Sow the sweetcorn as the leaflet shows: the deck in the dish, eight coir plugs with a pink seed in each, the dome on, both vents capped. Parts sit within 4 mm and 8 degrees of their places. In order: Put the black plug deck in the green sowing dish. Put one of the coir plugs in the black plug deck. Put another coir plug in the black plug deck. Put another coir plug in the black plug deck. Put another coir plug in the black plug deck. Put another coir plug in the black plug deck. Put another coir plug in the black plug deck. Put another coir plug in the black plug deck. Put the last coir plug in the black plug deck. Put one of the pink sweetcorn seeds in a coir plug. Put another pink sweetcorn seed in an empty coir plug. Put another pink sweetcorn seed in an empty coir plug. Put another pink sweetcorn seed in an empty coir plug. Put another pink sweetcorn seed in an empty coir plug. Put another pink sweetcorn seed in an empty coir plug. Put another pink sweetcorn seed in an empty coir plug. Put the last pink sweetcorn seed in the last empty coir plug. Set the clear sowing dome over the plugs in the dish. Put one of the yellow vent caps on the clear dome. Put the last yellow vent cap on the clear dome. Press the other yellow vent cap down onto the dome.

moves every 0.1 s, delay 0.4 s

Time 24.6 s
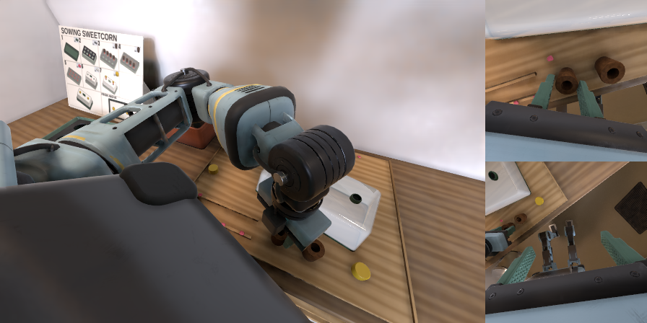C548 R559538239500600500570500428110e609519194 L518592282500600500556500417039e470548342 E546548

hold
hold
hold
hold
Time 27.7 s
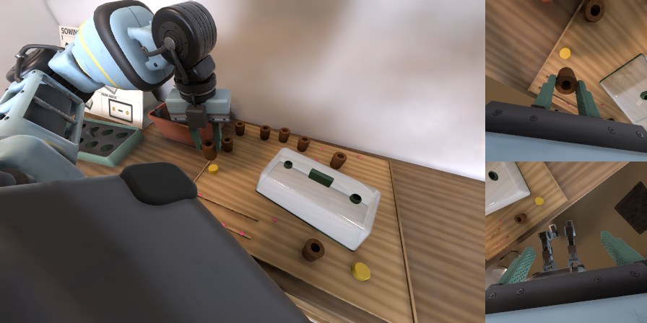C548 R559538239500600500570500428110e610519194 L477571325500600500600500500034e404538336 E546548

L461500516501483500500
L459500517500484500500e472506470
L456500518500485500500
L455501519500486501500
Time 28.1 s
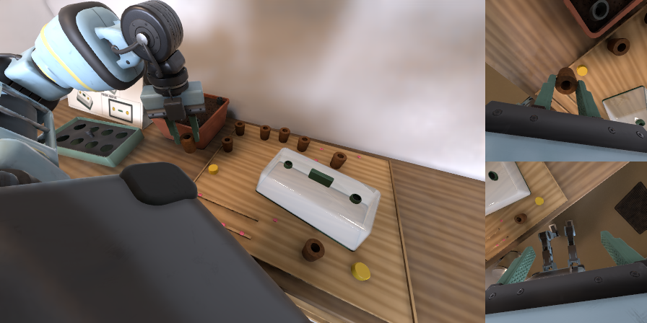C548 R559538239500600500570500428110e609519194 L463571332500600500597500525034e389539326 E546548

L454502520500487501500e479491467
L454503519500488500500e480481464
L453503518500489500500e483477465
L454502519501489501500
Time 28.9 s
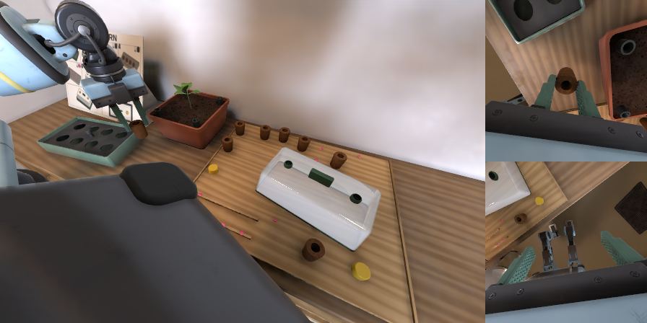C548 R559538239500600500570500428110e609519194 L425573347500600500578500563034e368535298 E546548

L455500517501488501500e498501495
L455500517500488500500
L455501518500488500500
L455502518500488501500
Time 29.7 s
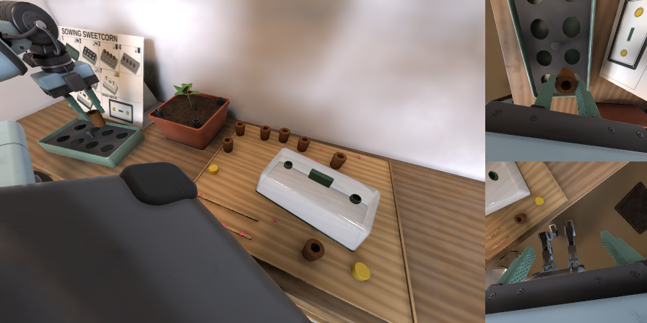C548 R559538240500600500570500428110e610519194 L384574364500600500548500588034e366531290 E546548

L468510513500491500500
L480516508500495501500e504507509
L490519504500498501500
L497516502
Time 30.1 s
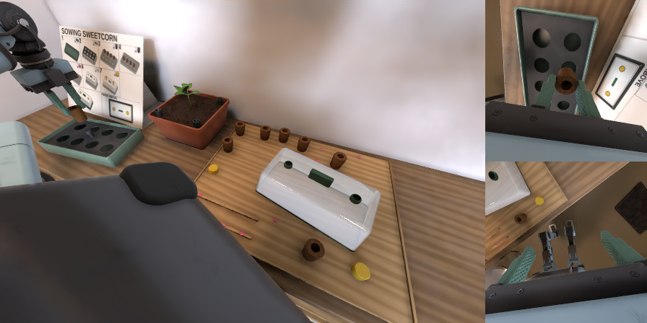C548 R559538239500600500570500428110e610519194 L367575371500600500535500594034e367532294 E546548

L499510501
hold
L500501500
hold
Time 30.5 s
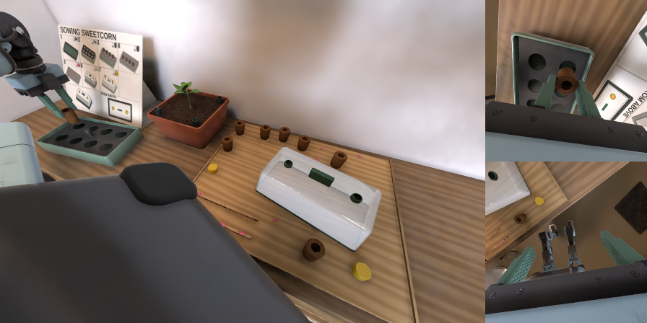C548 R559537239500600500570500428110e609518194 L357580374500600500527500596034e369533298 E546548

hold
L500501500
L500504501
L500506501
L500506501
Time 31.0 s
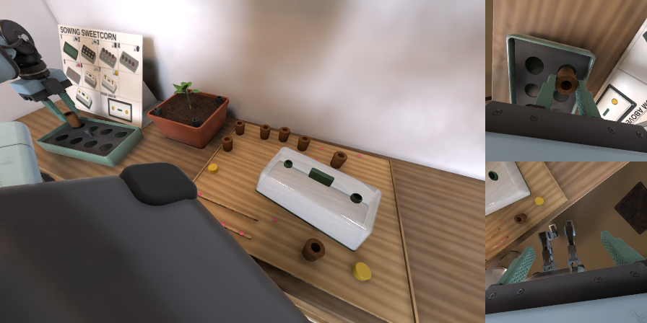C548 R559537239500600500570500428110e609518194 L356583374500600500527500596034e369533298 E546548

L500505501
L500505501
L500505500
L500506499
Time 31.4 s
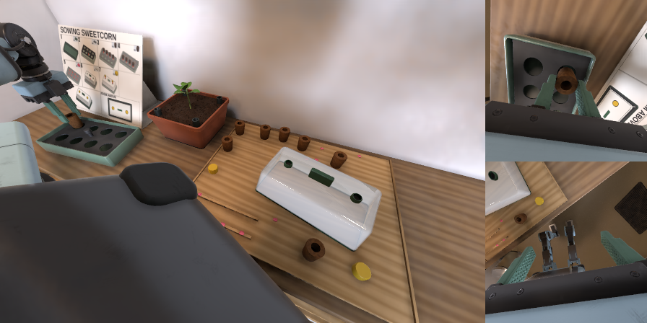C548 R559537239500600500570500428110e609518194 L356585374500600500527500596034e369533299 E546548

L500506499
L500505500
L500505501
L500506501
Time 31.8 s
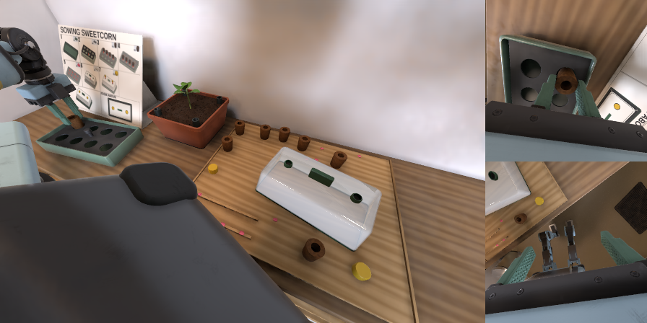C548 R559537239500600500570500428110e609518194 L356587375500600500527500596034e369534299 E546548

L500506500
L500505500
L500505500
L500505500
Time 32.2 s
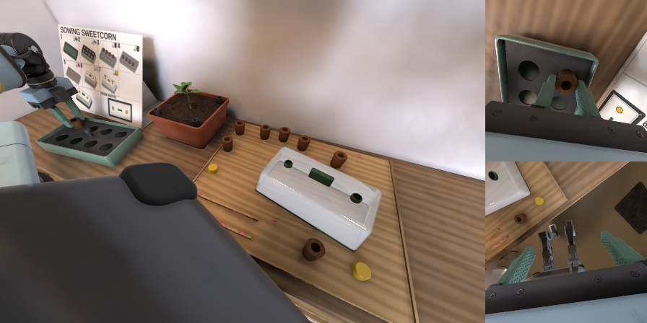C548 R559537239500600500570500428110e609518194 L356589375500600500527500596034e369534299 E546548

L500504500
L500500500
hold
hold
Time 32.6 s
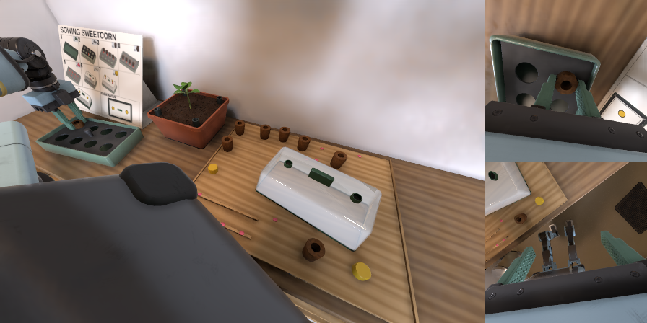C548 R559537239500600500570500428110e609518194 L356592375500600500527500596034e369535299 E546548

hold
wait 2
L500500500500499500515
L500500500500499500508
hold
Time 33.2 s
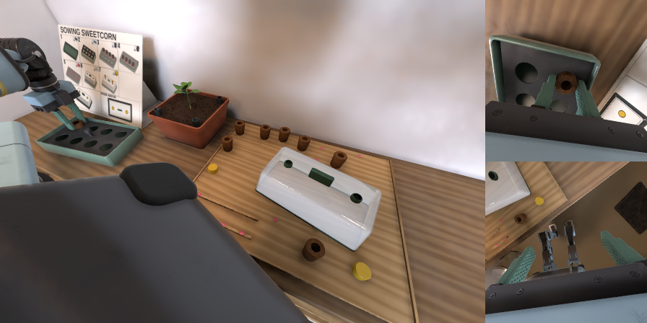C548 R559537239500600500570500428110e609518194 L356592375500600500527500596034e369535299 E546548

L500500500500500500495
hold
hold
hold
hold
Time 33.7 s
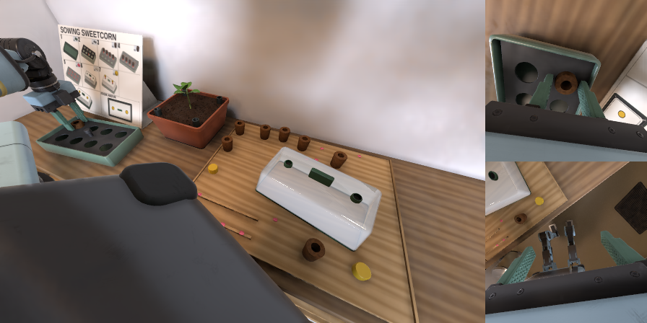C548 R559537239500600500570500428110e609518194 L356592375500600500526500597042e369535299 E546548

L500496500
L500492500500500500503
L499485500
L500479500500500500495
L504472499500501500500
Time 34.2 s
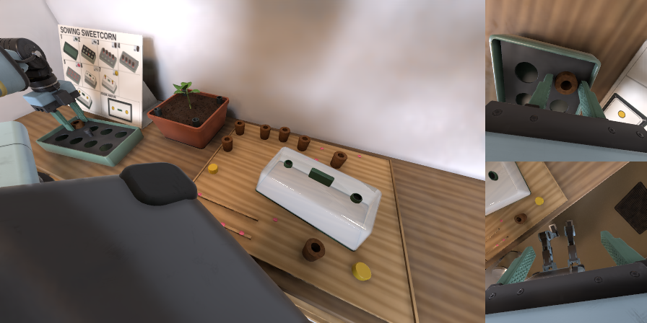C548 R559537239500600500570500428110e609518194 L356592375500600500526500597044e369535299 E546548

L510469496500503500500
L524474490500507500500e496495489
L537483485500511500500
L543491483500513500500
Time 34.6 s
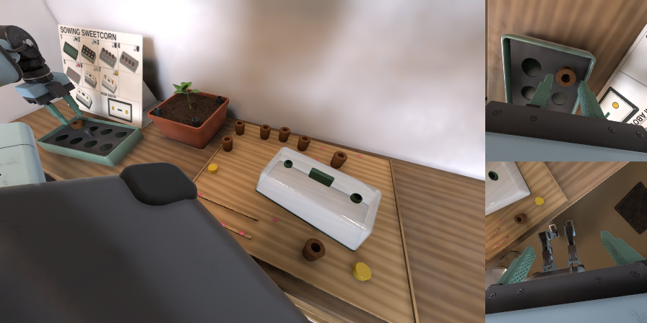C548 R559537239500600500570500428110e609518194 L356584375500600500526500597042e369533299 E546548

L546495482500513500505e494500487
L547497482500513499500
L547497482500513499500
L547497481499513499500
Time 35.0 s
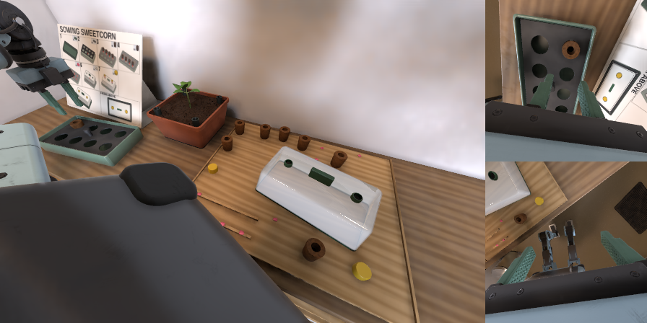C548 R559536239500600500570500428110e609518194 L368574370499600500538500593042e367530294 E546548

L547495481499514499500e500502501
L548495481499514500500
L548496482500513500500
L549497482500513499500e504503511
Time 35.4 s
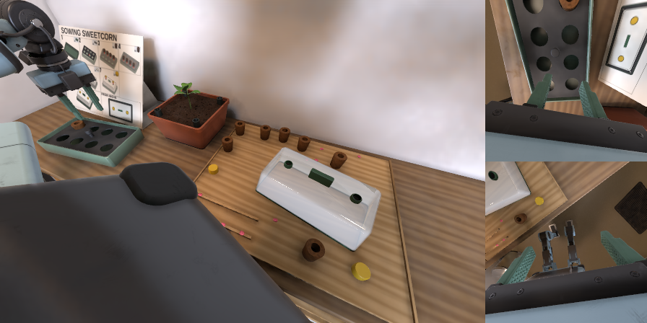C548 R559538239500600500570500428110e609519194 L388573362499600501555500584047e366530289 E546548

L548498482499513499500
L547498481499513499500
L546498481500514499504e509505521
L546497481500514500500
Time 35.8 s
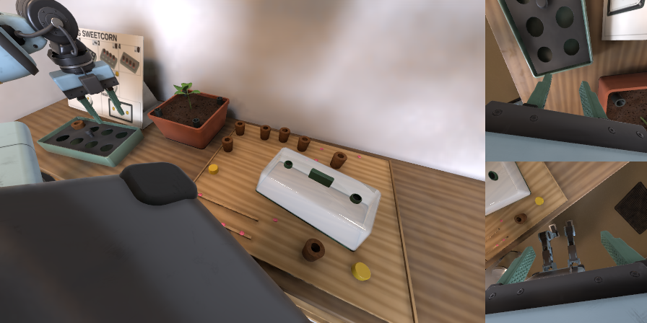C548 R559537239500600500570500428110e609519194 L411571353499600501572500569047e366530292 E546548

L546497482499513500500
L546497483499513499500
L547497483500513499500
L547497482500514500500
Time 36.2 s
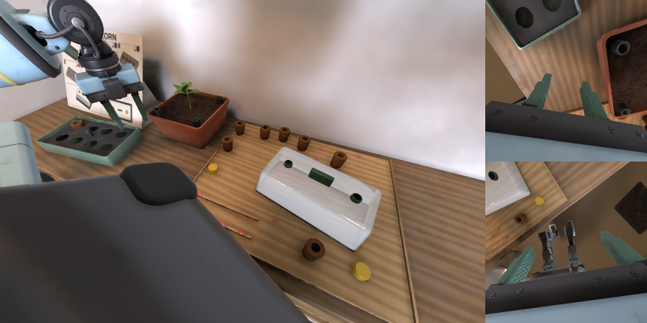C548 R559537239500600500570500428110e609518194 L429569346500600501583500555051e369531298 E546548

L546497482499514500500
L546498481499515500503
L545499479500516500500
L542499478500517499496
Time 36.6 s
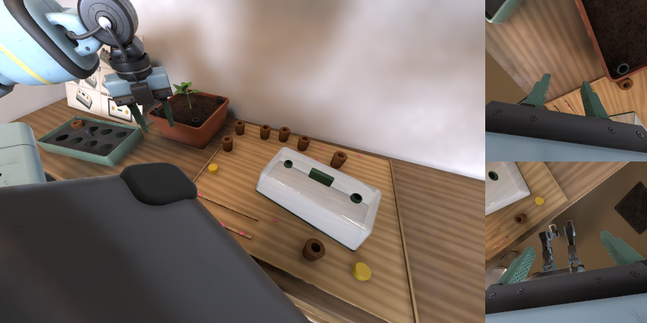C548 R559537239500600500570500428110e609518194 L449568338500600501593500538051e377534312 E546548

L538498478500517499500e544508528
L535498479500517500500
L533499479500517500500e543502520
L532500479499517500500e539495515
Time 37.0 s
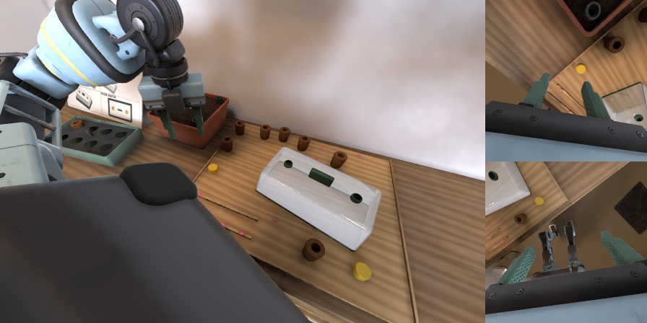C548 R559537239500600500570500428110e609518194 L468567330500600501599500515054e394540330 E546548

L532500479499517500500e537489512
L532500478500517499500e537485509
L531501478500517499500e537486507
L530501478500517500500e538485505
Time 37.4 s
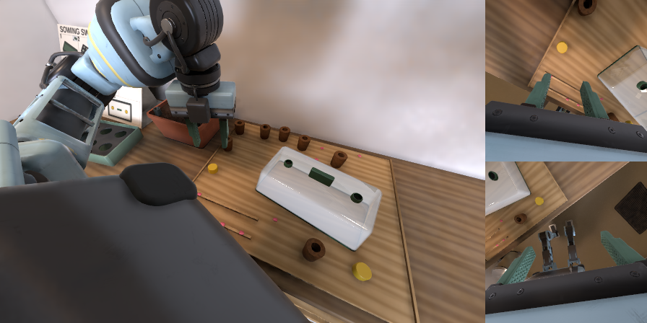C548 R558536239500600500570500428110e609518194 L483566320500600501599500490050e414542341 E546548

L530502477499517500500e539485503
L530503474499517499500e539485499
L530504472500517499500
L529503471500517500500
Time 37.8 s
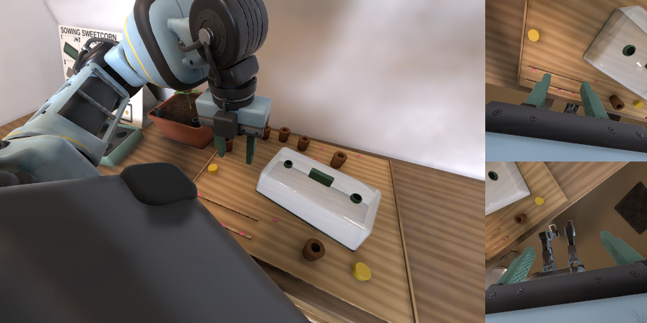C548 R559537239500600500570500428110e609518194 L497567311500600501594500465050e430537345 E546548

L529503469500517500500
L529504467500517499500e546497491
L529505466500517499500
L530506466499517500500
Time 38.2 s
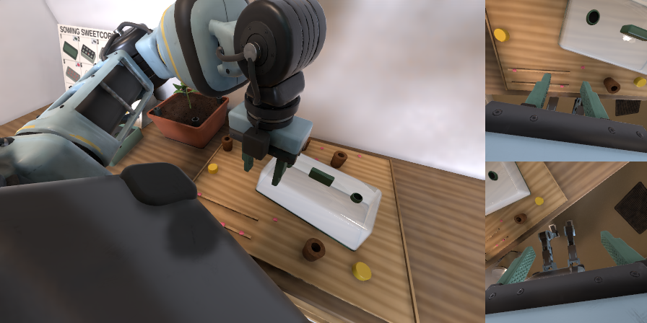C548 R559537239500600500570500428110e609518194 L510568300500600501581500442050e448531346 E546548

L530510468499516500500
L525517474500513499500
L518523481500510499500e524509488
L510525489
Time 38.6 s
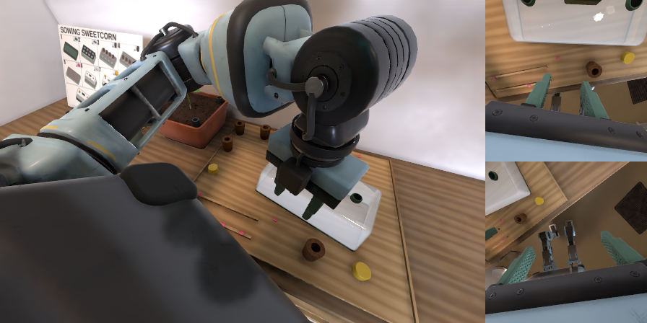C548 R559537239500600500570500428110e609518194 L522570285500600501564500423050e469530342 E546548

L505523495500502500500
L501517499
L501510500
hold
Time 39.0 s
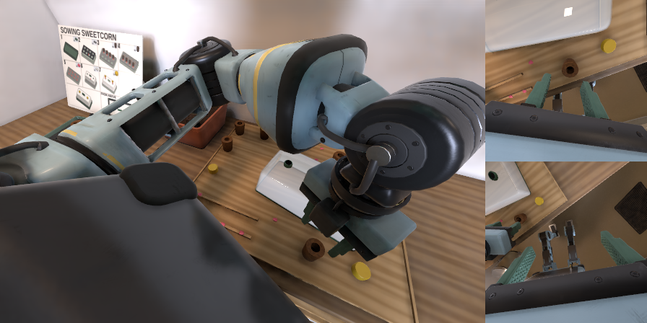C548 R559537239500600500570500428110e609519194 L532578275500600500549500413050e485534336 E546548

L500501500
hold
hold
L500503500500500500503
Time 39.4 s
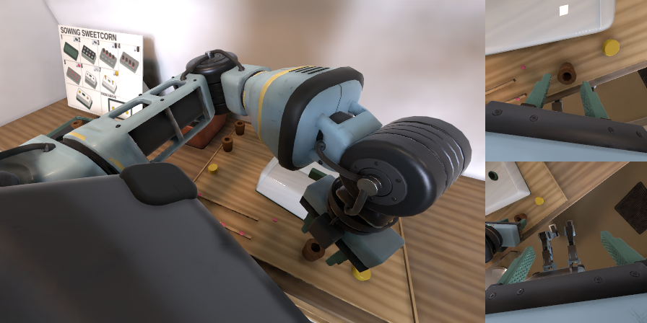C548 R559537239500600500570500428110e609519194 L533584274500600500548500412050e486538335 E546548

L500507500500500500495
L500512501500500500495
L501514501500500500495
L501513501
L501509500
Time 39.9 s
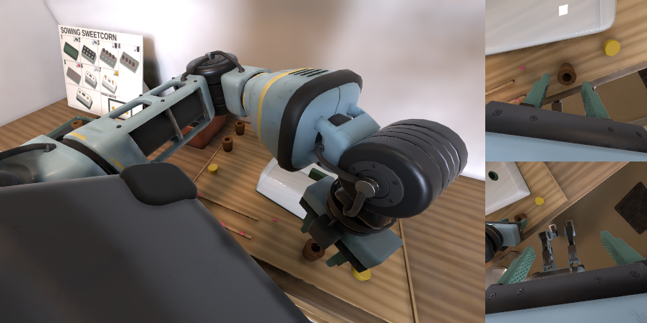C548 R559537239500600500570500428110e609519194 L533585275500600500548500412053e486539335 E546548

L500504500
hold
hold
hold
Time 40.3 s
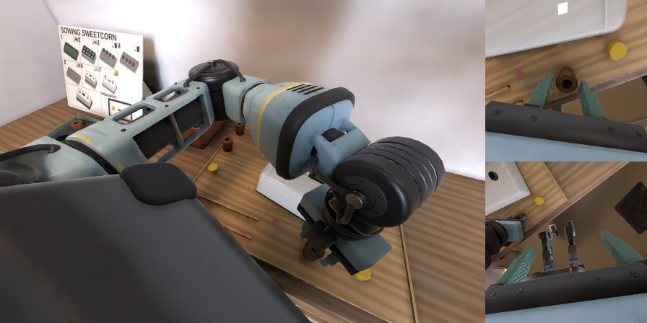C548 R559537239500600500570500428110e609519194 L533591275500600500548500412045e486542335 E546548

hold
L500500500500500500495
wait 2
L500500500500500500495
hold
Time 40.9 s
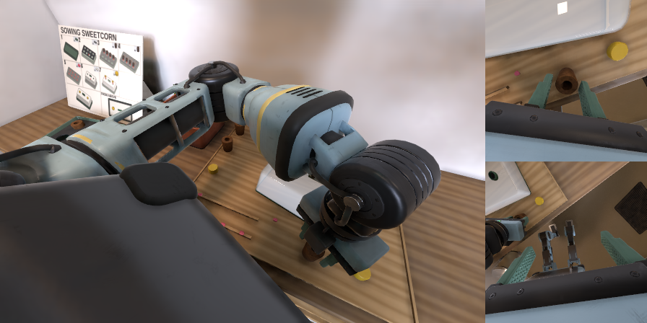C548 R559537239500600500570500428110e609519194 L533591275500600500548500412045e486543335 E546548

L500500500500500500495
hold
hold
hold
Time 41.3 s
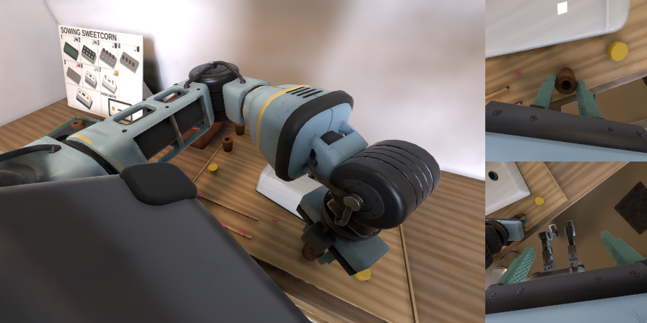C548 R559537239500600500570500428110e609519194 L533591275500600500548500412035e486542335 E546548

hold
L500497500
L500493500
L500486500
L499480501
L500472501
L500467501
L496464504500497500500e495477501
L490465510500494500500
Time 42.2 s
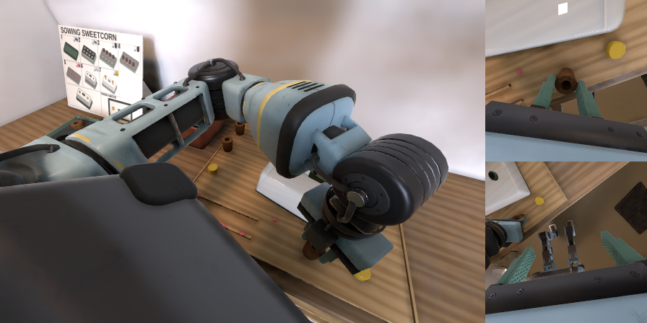C548 R559537239500600500570500428110e609519194 L533588275500600500548500412035e486541335 E546548

L481473520500490500500
L474484528500486500500e461484515
L471493532500484500500e452484516
L471497531500483500500
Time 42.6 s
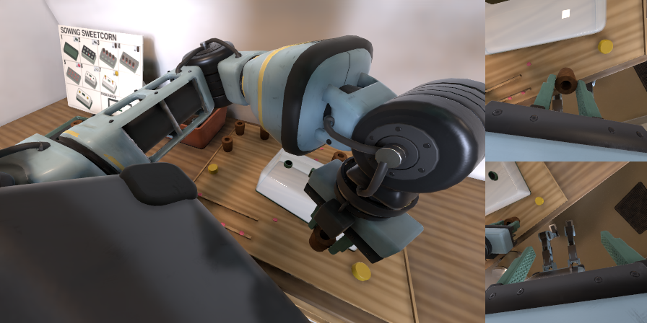C548 R559537239500600500570500428110e609518194 L532574276500600500550500413035e485532335 E546548

L471499531500483501500
L471497531500483501500e454502509
L471497530500483500500
L470497527500483500500
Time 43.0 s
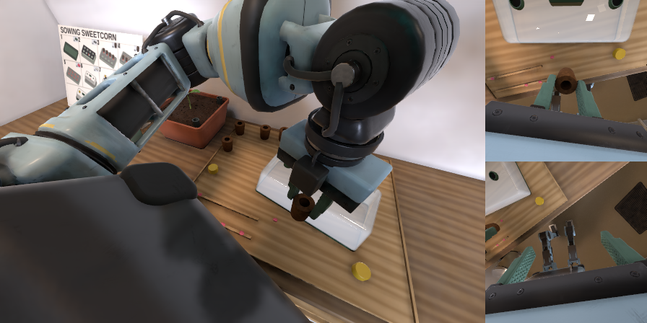C548 R559537239500600500570500428110e609519194 L523566286501600500565500424035e470526341 E546548

L470498526500484500500
L470499526500484501500e456504498
L470500524500483501500
L471500522500483500500
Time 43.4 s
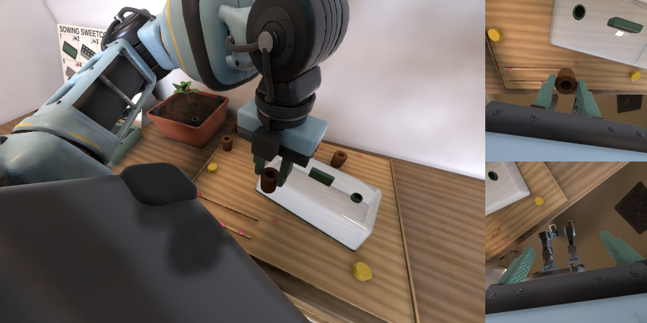C548 R558536239500600500570500428110e609518194 L510565299501600500583500444035e449526345 E546548

L471500521501483500500
L470500521501483501500
L470501520500484501500
L469501520500484500500
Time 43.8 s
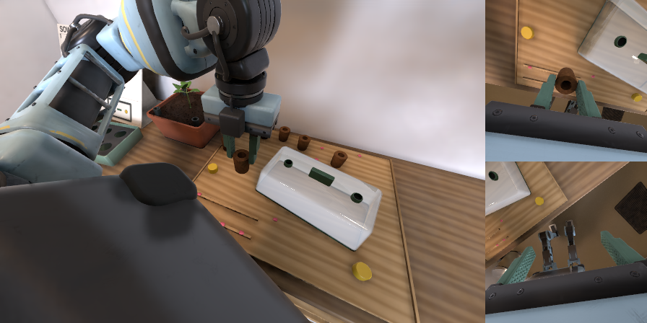C548 R558536239500600500570500428110e609518194 L497564310500600500594500466035e430529344 E546548

L469501519500483500500
L469501519500483500500
L467501520500483500500
L463500521500484501500
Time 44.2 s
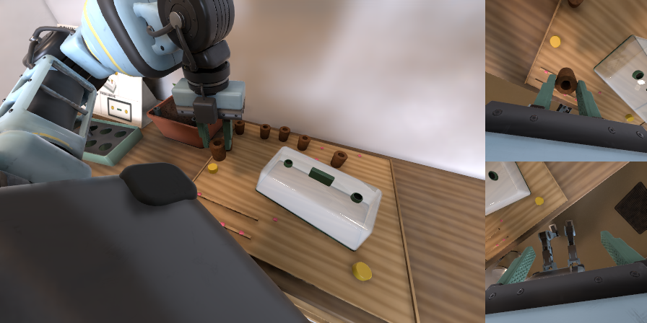C548 R558536239500600500570500428110e609518194 L484564319500600500600500490035e413532340 E546548

L460500521500484501500
L458501521501483500500
L457503520501484500500
L456504519500485500500
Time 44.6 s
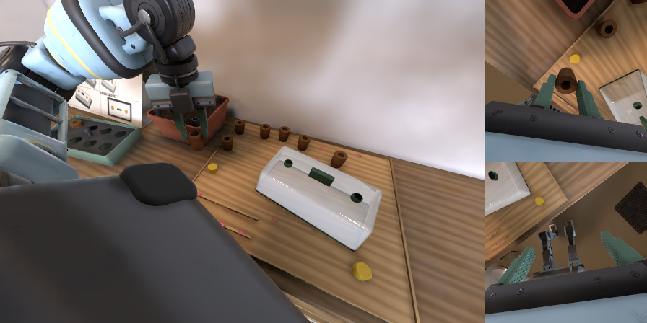C548 R558536239500600500570500428110e609518194 L468565329501600500598499519035e394537330 E546548

L455504518500486501500
L455504518500486501500e476500468
L454504519500486500500e478491466
L454504519500486500500e480482465
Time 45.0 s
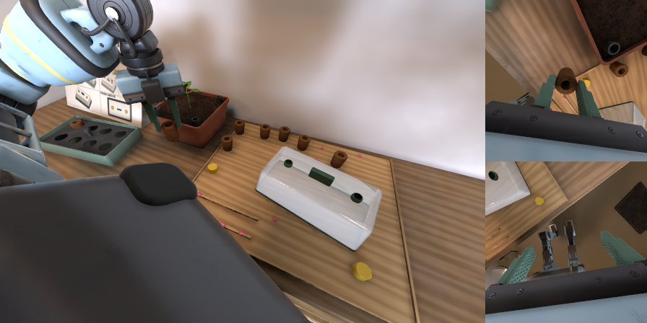C548 R558536239500600500570500428110e609518194 L452565337500600500592499539035e383540320 E546548

L454503518501486501500e484477467
L455501518501486501500e489473471
L456501519500486500500e493472475
L455501519500486500500
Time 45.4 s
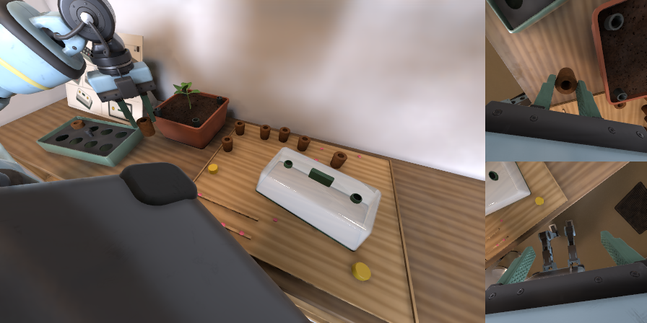C548 R559537239500600500570500428110e609519194 L433568345501600500581500558035e372541306 E546548

L455501518501486500500
L455502518501485500500
L455502518500485501500
L455502519500486501500
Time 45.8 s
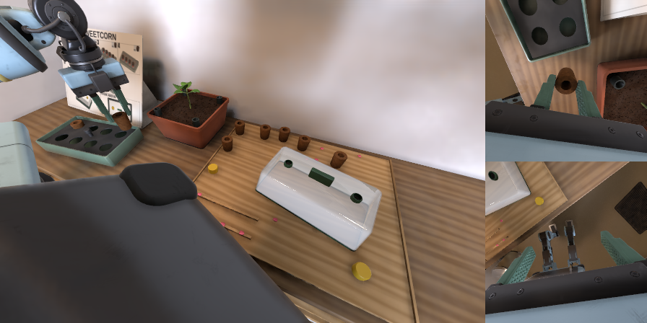C548 R559537239500600500570500428110e609518194 L413569353500600499567500574035e367529293 E546548

L455502519500486501500e501502505
L457504517501486500500
L464510515501488500500
L471517513500491501500
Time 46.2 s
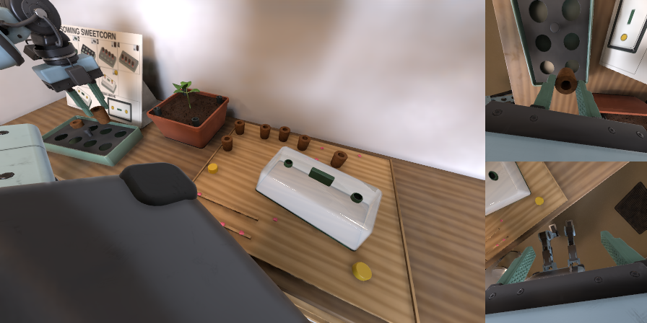C548 R558536239500600500570500428110e609518194 L393569361500600500550500587035e366526290 E546548

L483521509500495501500
L492522505
L498516502500499500500
L500510501
